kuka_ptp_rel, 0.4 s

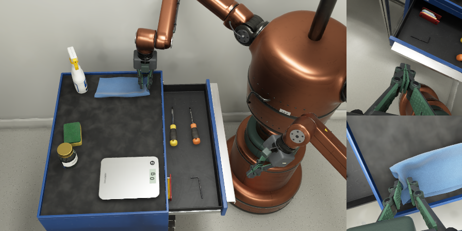R joints 12 110 -8 125 102 -75 -8, 453 -493 122, 3 -3 -100, 69 -73 4, 18. L joints 62 59 -39 144 72 -94 54, 514 115 163, 35 -25 -90, -57 -82 0, 0. Torso joints 303. Camera 1183 295 1369, -45 -38 -81, -67 74 2

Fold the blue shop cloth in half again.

R: PTP_REL {A1 0.88, A2 -2.17, A3 0.15, A4 -0.85, A5 -1.17, A6 -2.24, A7 -0.18}
R: GRIP(7.2)
